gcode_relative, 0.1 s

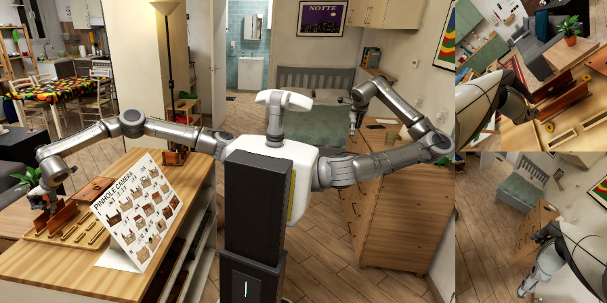R 545 -237 327, 0 0 -100, 100 0 0, 104, tips 9 -10 133, 25 112 135, 7 113 135, -11 113 131. L -365 776 119, 1 -1 -100, 25 -97 1, 4, tips 16 -36 134, 17 -66 135, 7 -48 81, -11 -44 71. Base. Camera -876 -262 808, 81 40 -42, 44 -90 0

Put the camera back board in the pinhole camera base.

T1 G91 G1 X0.2 Y0.4 Z0.0
T2 G91 G1 X0.1 Y0.3 Z-0.2 A0.0 B0.0 C0.0 S4.7
